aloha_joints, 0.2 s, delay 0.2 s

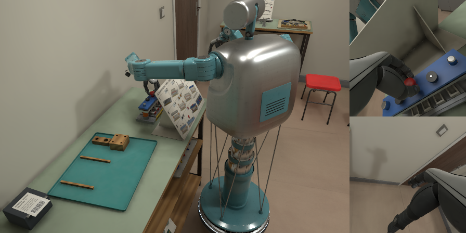R joints 48 18 -23 116 20 -112 30, 515 -180 242, 0 0 -100, 100 0 0, 96, tips 15 -12 123, 21 106 124, 4 106 125. L joints 85 45 -91 62 120 -97 -119, 467 316 134, 0 -1 -100, 72 70 -1, 21, tips 21 -29 124, 23 -63 124, 6 -67 125. Torso joints 345. Base. Camera -795 866 898, 72 -40 -57, -50 -86 -3
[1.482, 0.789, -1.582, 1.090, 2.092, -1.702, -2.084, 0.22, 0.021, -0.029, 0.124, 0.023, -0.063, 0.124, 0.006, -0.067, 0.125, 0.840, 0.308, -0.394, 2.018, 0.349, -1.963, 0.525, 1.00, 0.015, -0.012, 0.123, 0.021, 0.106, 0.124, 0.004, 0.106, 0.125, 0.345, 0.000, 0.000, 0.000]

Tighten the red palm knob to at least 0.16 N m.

[1.518, 0.671, -1.644, 1.013, 1.994, -1.854, -2.396, 0.03, 0.011, -0.039, 0.121, 0.024, -0.061, 0.124, 0.006, -0.062, 0.123, 0.838, 0.310, -0.392, 2.016, 0.351, -1.960, 0.523, 1.00, 0.015, -0.012, 0.123, 0.021, 0.106, 0.124, 0.004, 0.106, 0.125, 0.346, 0.000, 0.000, 0.000]
